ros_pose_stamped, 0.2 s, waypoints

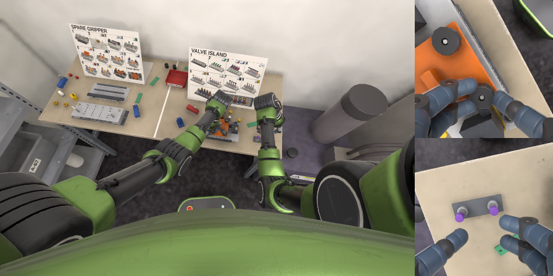R 465 -332 129, 0 0 -100, 35 94 0, 32, tips 0 -25 145, 12 24 147, -12 24 147. L 505 -63 90, 7 -8 -99, -63 77 -11, 14, tips 0 16 144, 12 -15 147, -12 -14 146. Base. Head -4 67. Camera 94 -5 965, 39 -3 -92, -7 -100 0
right_pose: {position: {x: 0.4650, y: -0.3322, z: 0.1294}, orientation: {x: 0.175, y: 0.985, z: 0.002, w: 0.000}}
right_gripper: {position: 0.0318}
right_thumb: {thumb_x: 0.0000, thumb_y: -0.0249, thumb_z: 0.1454}
right_index: {index_x: 0.0115, index_y: 0.0241, index_z: 0.1465}
right_middle: {middle_x: -0.0115, middle_y: 0.0239, middle_z: 0.1470}
left_pose: {position: {x: 0.5049, y: -0.0631, z: 0.0905}, orientation: {x: -0.338, y: 0.940, z: -0.051, w: 0.018}}
left_gripper: {position: 0.0141}
left_thumb: {thumb_x: 0.0000, thumb_y: 0.0163, thumb_z: 0.1440}
left_index: {index_x: 0.0115, index_y: -0.0154, index_z: 0.1466}
left_middle: {middle_x: -0.0115, middle_y: -0.0144, middle_z: 0.1459}
base: {forward: 0.0000, left: 0.0000, turn_left: 0.000}
head: {pan: -0.072, tilt: 1.164}

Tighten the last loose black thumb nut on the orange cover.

right_pose: {position: {x: 0.4644, y: -0.3324, z: 0.1295}, orientation: {x: 0.175, y: 0.985, z: 0.002, w: 0.001}}
right_index: {index_x: 0.0115, index_y: 0.0243, index_z: 0.1469}
right_middle: {middle_x: -0.0115, middle_y: 0.0242, middle_z: 0.1470}
left_pose: {position: {x: 0.5043, y: -0.0634, z: 0.0910}, orientation: {x: -0.040, y: 0.998, z: -0.050, w: 0.002}}
left_gripper: {position: 0.0006}
left_thumb: {thumb_x: 0.0000, thumb_y: 0.0021, thumb_z: 0.1379}
left_index: {index_x: 0.0115, index_y: -0.0014, index_z: 0.1415}
left_middle: {middle_x: -0.0115, middle_y: -0.0045, middle_z: 0.1415}
base: {forward: 0.0000, left: 0.0001, turn_left: 0.000}
